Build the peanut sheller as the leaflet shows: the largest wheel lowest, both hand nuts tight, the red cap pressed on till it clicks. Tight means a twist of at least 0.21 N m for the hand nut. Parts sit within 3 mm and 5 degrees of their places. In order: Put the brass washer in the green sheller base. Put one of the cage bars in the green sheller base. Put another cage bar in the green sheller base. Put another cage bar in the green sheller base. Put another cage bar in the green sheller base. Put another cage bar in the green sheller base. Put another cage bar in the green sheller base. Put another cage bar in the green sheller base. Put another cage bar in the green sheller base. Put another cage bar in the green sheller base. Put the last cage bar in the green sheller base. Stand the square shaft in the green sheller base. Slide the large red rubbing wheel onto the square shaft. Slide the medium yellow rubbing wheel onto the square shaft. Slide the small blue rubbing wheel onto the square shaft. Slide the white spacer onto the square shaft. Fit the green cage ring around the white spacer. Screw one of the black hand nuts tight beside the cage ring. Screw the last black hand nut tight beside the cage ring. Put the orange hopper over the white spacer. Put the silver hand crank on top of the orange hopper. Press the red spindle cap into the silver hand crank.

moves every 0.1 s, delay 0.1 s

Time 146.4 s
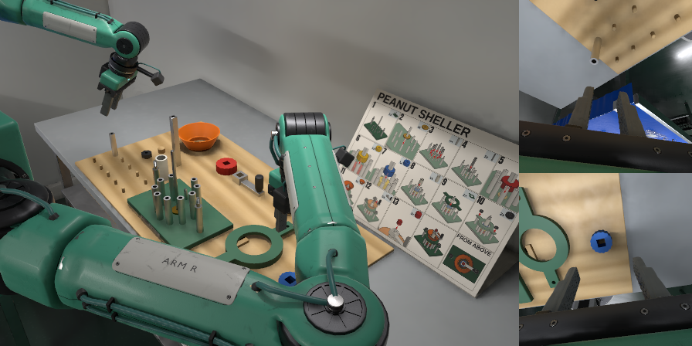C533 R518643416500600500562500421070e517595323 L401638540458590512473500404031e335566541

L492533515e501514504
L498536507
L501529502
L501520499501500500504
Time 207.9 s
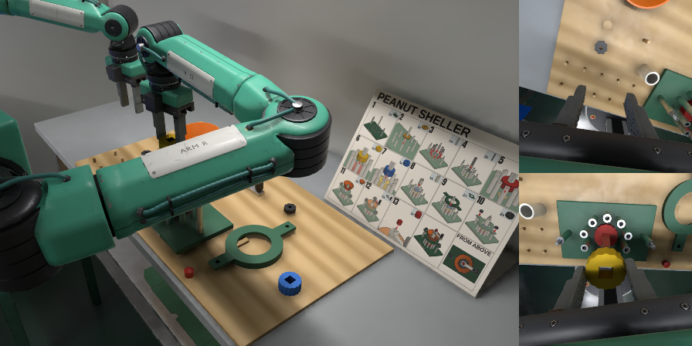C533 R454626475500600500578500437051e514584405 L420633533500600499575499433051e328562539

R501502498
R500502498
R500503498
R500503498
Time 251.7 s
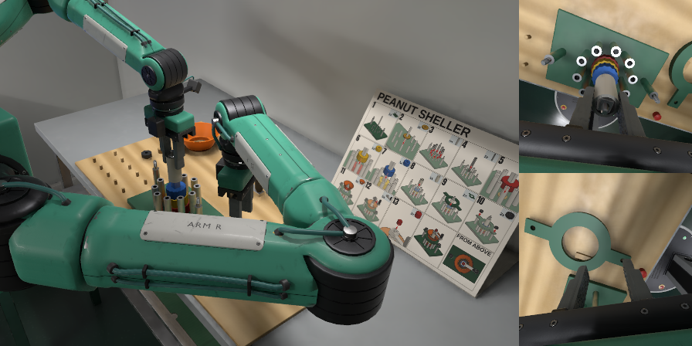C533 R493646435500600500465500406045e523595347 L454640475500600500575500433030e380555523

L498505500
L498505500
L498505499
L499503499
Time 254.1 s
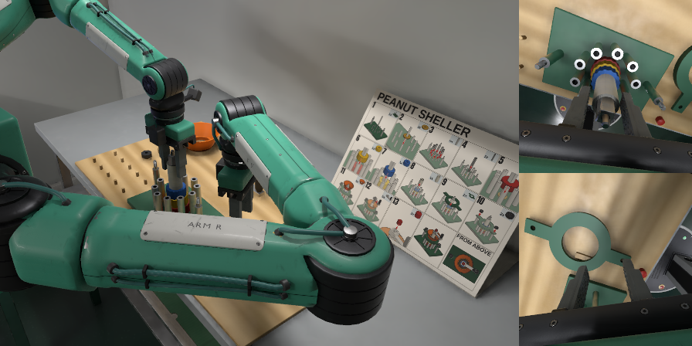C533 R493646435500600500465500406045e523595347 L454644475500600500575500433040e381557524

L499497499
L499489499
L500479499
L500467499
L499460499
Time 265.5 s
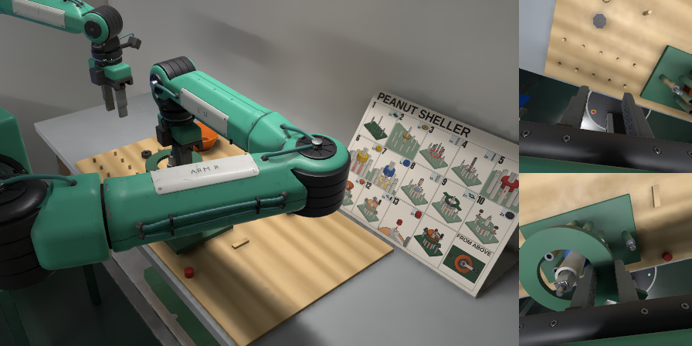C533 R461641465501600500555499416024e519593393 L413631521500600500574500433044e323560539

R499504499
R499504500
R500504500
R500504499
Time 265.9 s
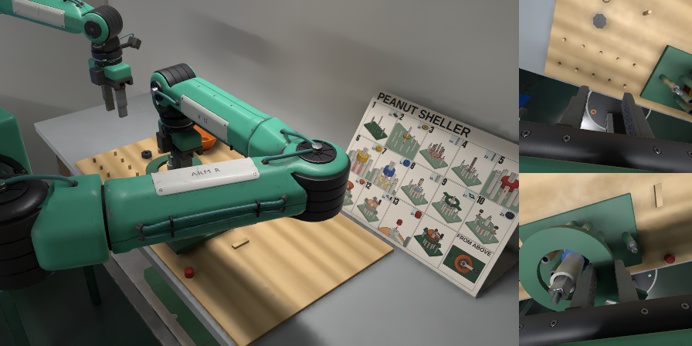C533 R461643465501600500555499416024e519595393 L413631521500600500574500433044e323560539

R499504499
R498503499
hold
hold
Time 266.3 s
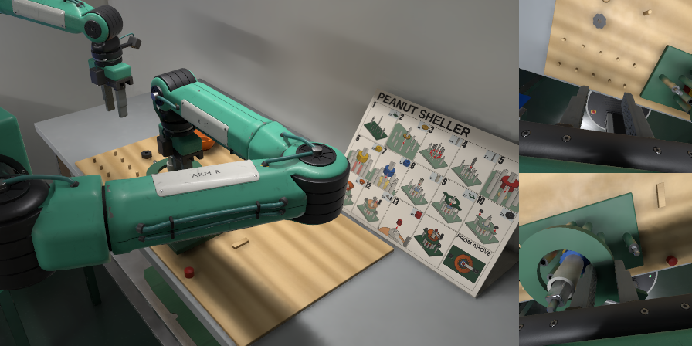C533 R461646465501600500555499416024e519596393 L413631521500600500574500433044e323560539

R500498499
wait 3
R500499500500498501500
R501499500500496501500
R501499501501493500500e500497500
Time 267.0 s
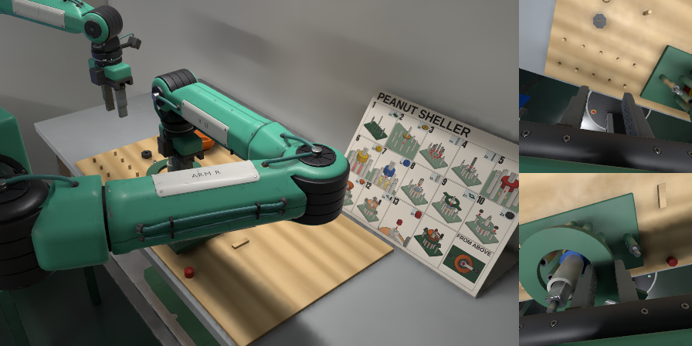C533 R461646465500600500557499418024e519596393 L413631521500600500574500433044e323560539

R502498502501491500500
R503498502501489500500
R503499503500487500500
R504499504500486500500
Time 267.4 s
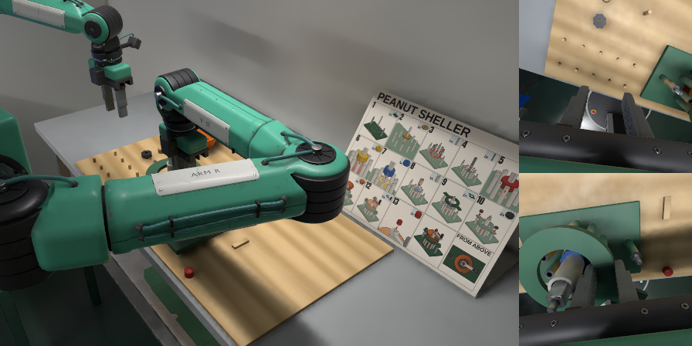C533 R463646466501600500568500427024e519595392 L413631521500600500574500433044e323560539

R503499504500486500500
R503499504501486500500
R503499504501486500500
R503499503501486500500
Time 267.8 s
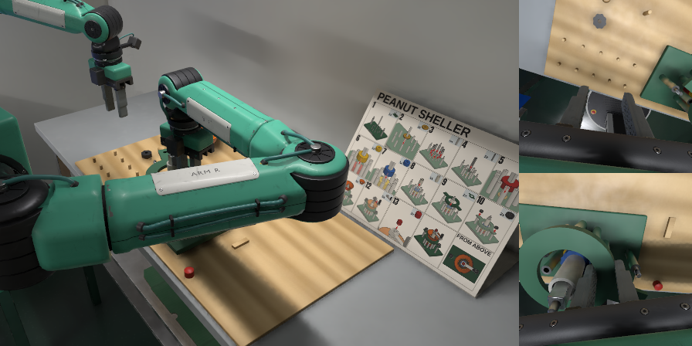C533 R464646468501600500582499443024e519596393 L413631521500600500574500433044e323560539

R503500503500487500500
R502500503500488501500
R501499503500490501500
R501499502501493500500
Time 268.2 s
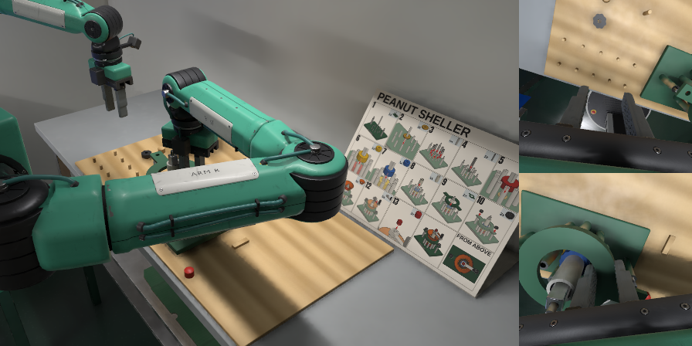C533 R465647470500600500591500460024e519596394 L413631521500600500574500433044e323560539

R500499500501495500500
R500499499500497500500
R500498500500498500500
hold
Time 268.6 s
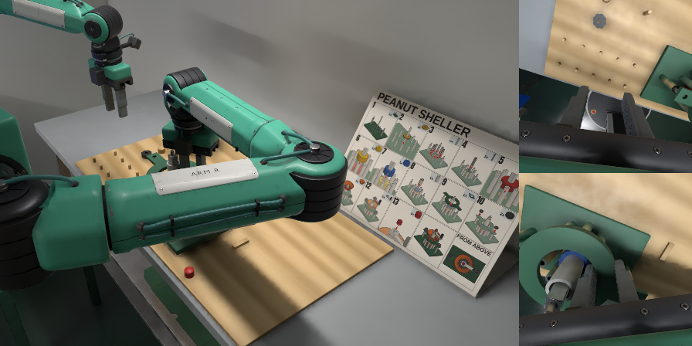C533 R466647471501600501594499466024e519596394 L413631521500600500574500433044e323560539

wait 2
R500499498500500501500
R500500499
R500500499
R500500499
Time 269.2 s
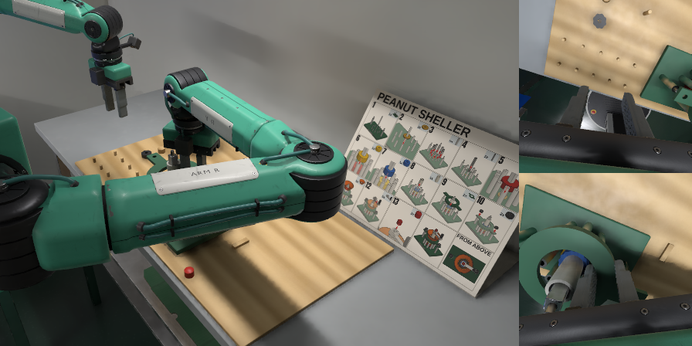C533 R466647471500600500594500466024e519596394 L413631521500600500574500433044e323560539

R499500498
R499501499
R499501499
R499500499
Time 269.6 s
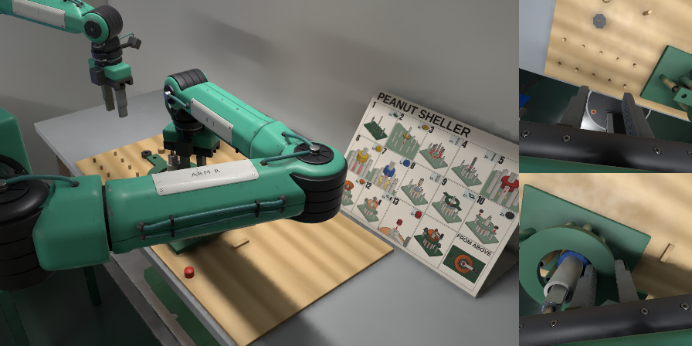C533 R466648471501600500594500466024e519597394 L413631521500600500574500433044e323560539

R499500499
hold
R500500499
R500500499
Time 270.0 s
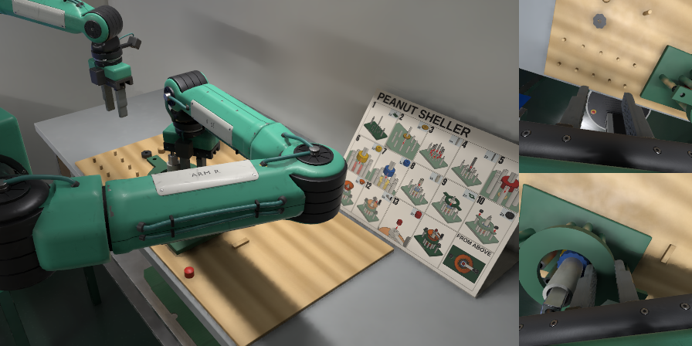C533 R466649471501600500594500466024e519597394 L413631521500600500574500433044e323560539

R500501499
R500501499
R500501498
R499501498
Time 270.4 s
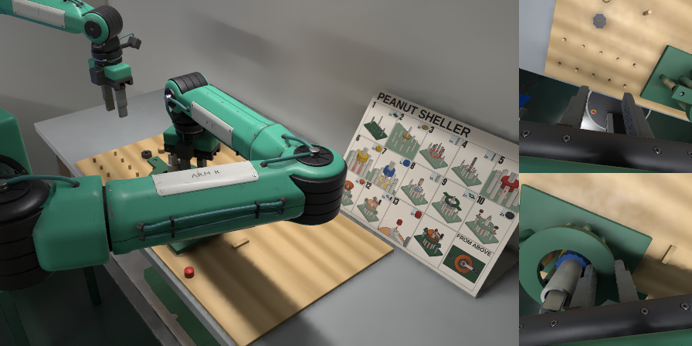C533 R466650471500600500594500466024e519598394 L413631521500600500574500433044e323560539

R499501499
R499501499
hold
hold
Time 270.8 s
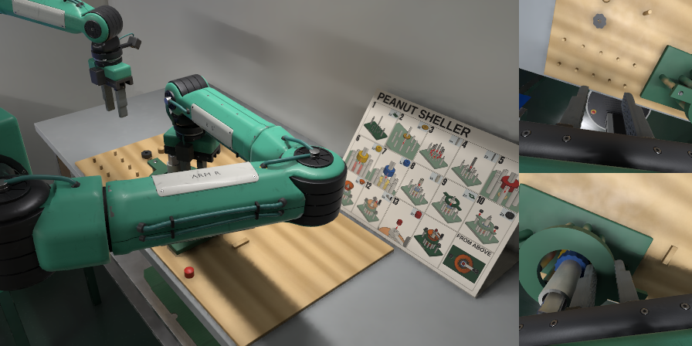C533 R466651471501600500594500466024e519598394 L413631521500600500574500433044e323560539

hold
R500499499500500500514
R500499499500500500506
hold
R500499499
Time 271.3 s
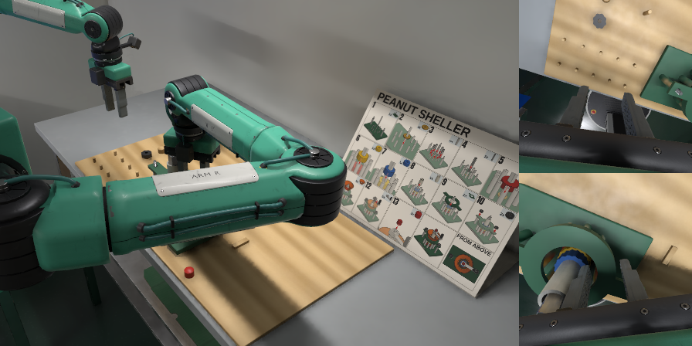C533 R466651471501600500594499466035e519598394 L413631521500600500574500433044e323560539

hold
hold
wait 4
R505494498
R512489497500499500505
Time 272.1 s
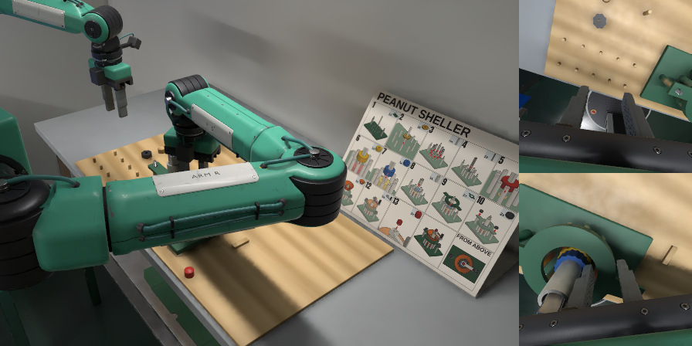C533 R466651471500600500594500466030e519598394 L413631521500600500574500433044e323560539

R521487498501498500500
R528488500500496500500
R534490501500494500500
R534493502500494500500
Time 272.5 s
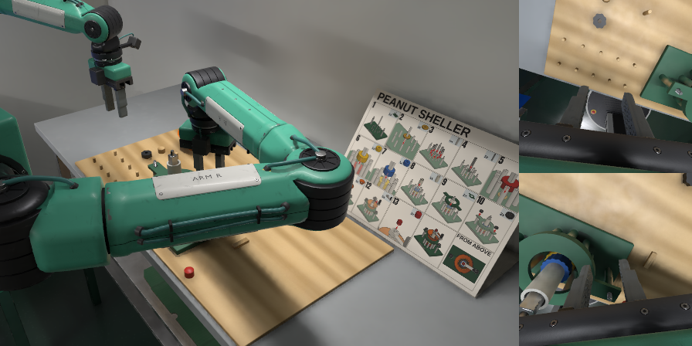C533 R475647470500600500595500469035e520596389 L413631521500600500574500433044e323560539

R533499503500496500500
R532503505500498500503
R532506506
R532508506
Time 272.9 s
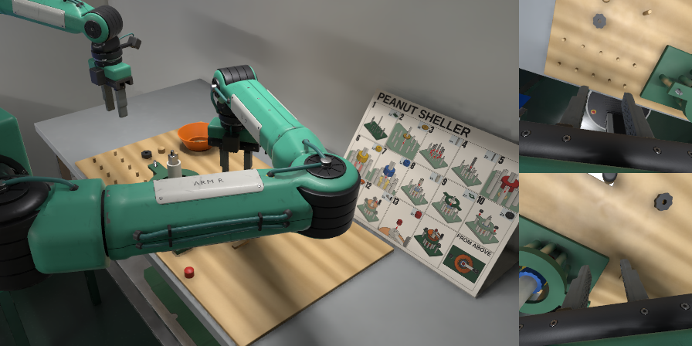C533 R491646473500600500597500476038e521596385 L413631521500600500574500433044e323560539

R532509506
R532510505500500500504e500501500
R532511505
R531511506
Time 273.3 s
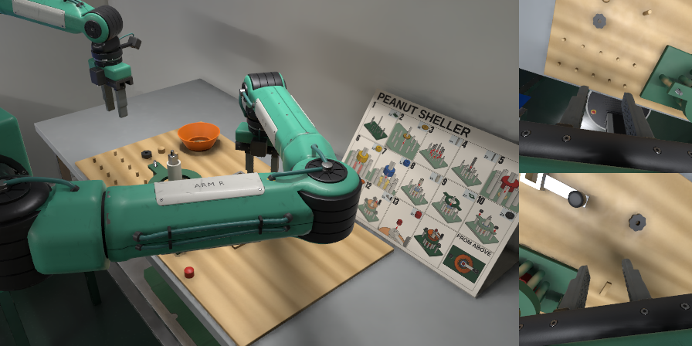C533 R505651475499600500597501476042e522597383 L413631521500600500574500433044e323560539

R530511507
R529512507
R523518505
R516523502501500499505
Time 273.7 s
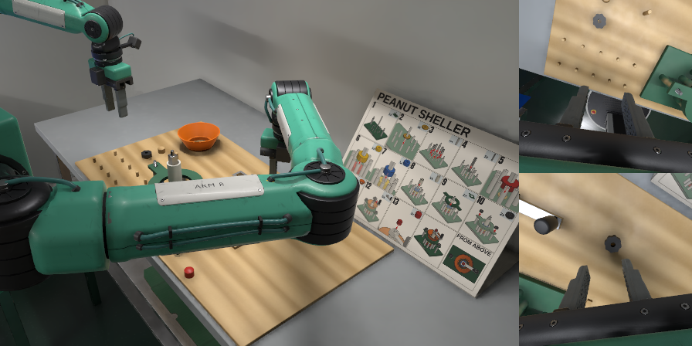C533 R517655478499600500597501476042e521599385 L413631521500600500574500433044e323560539

R507523501
R501519500
R499512500500500499497
R499507499
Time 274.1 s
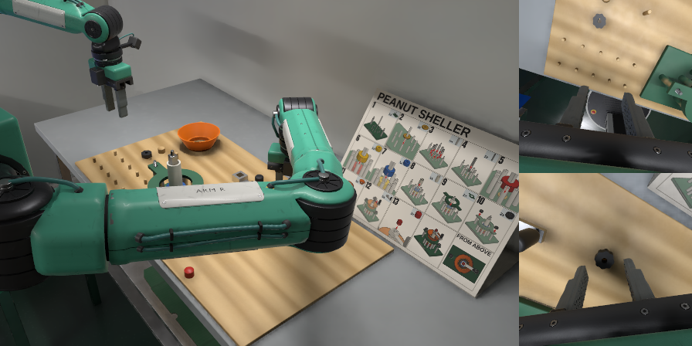C533 R521666479500600500597500476047e521603385 L413631521500600500574500433044e323560539

R499505499
R499505500
R499505500
R499504499
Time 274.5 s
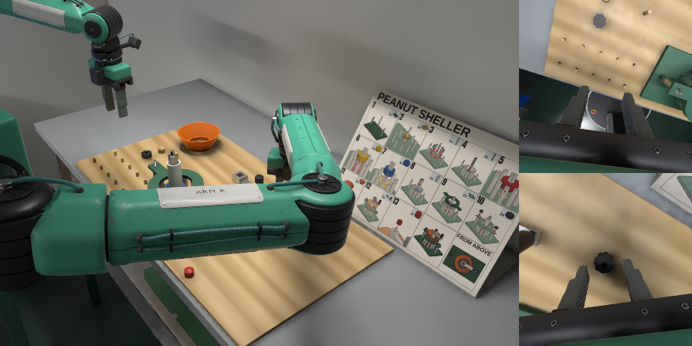C533 R521669479500600500597500476044e521605386 L413631521500600500574500433044e323560539

hold
hold
hold
R499500499500500500496
R499502499
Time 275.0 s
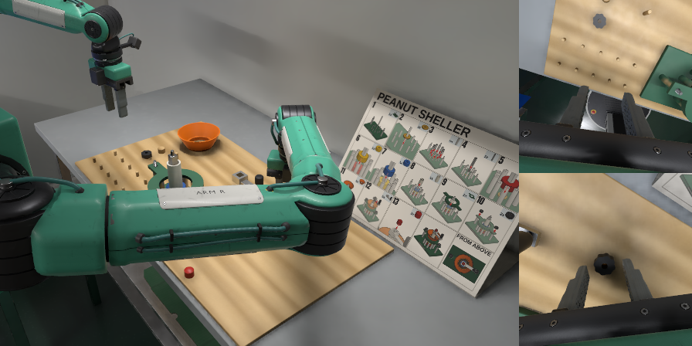C533 R521670479500600500597500476044e521605386 L413631521500600500574500433044e323560539

R499503499
R499503499
R498503499
R498503499
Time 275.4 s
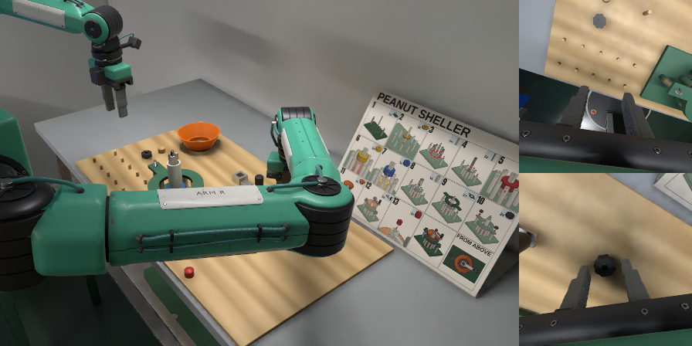C533 R521671479500600500597500476040e520606386 L413631521500600500574500433044e323560539

R499503499
R499503499
R499503499
R499502499
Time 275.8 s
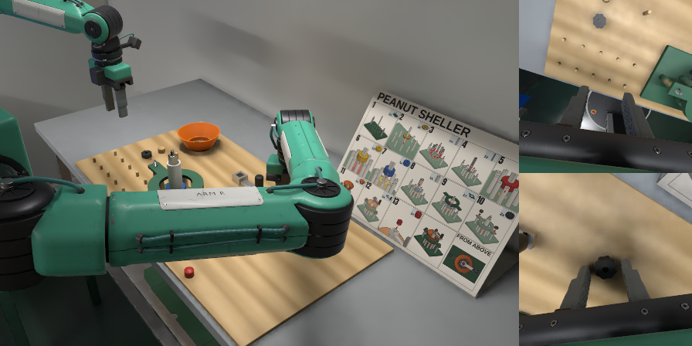C533 R520673479500600500597500476040e520607386 L413631521500600500574500433044e323560539

hold
hold
R500499499500500500495
hold
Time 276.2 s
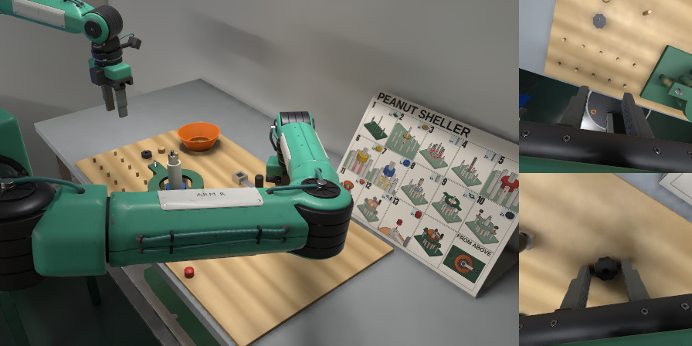C533 R520673479500600500597500476040e520607386 L413631521500600500574500433044e323560539

R499499500500500500495
R499499500
R499499499500500500495
hold
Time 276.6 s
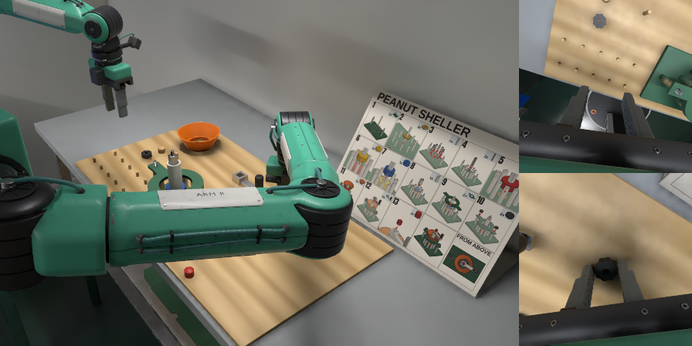C533 R520674479500600500597500476032e520607386 L413631521500600500574500433044e323560539

R500499499501500500495
hold
hold
hold
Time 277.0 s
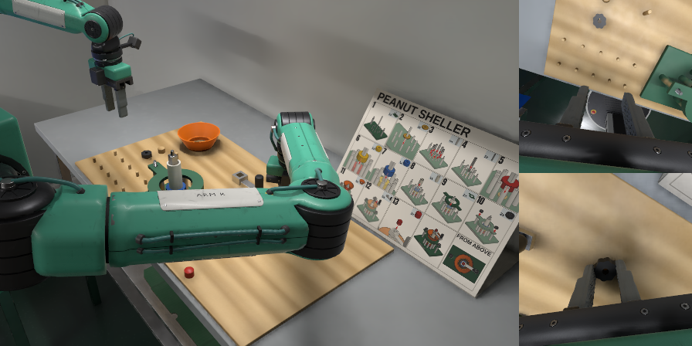C533 R520674479500600501597500476027e520607386 L413631521500600500574500433044e323560539

R499497499
R499494499
R500492499
R500491499
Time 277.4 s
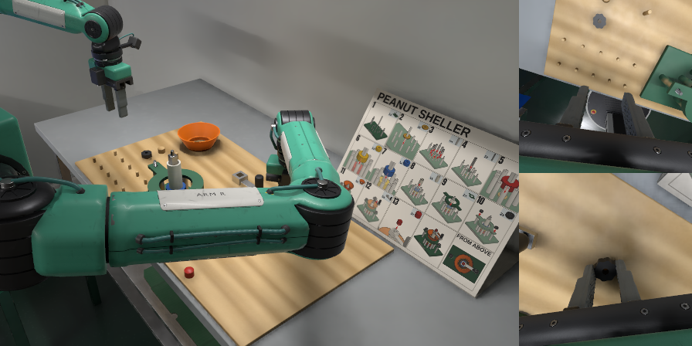C533 R520672479500600501597500476027e520607386 L413631521500600500574500433044e323560539

R500488499
R499484498
R494476496
R487471493
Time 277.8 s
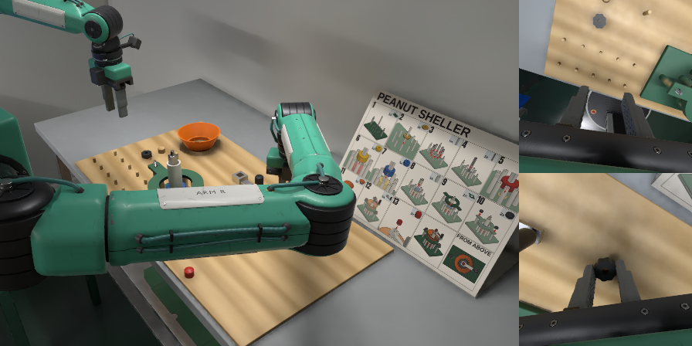C533 R520667479500600501597500476027e521605385 L413631521500600500574500433044e323560539

R479473489
R474479486
R472481485
R472481486
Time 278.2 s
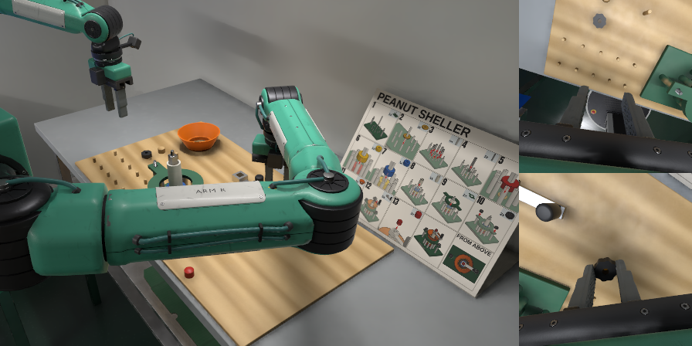C533 R511656474501600501597500476027e522600381 L413631521500600500574500433044e323560539

R472481487
R472481487
R471481486
R470482485e500490500
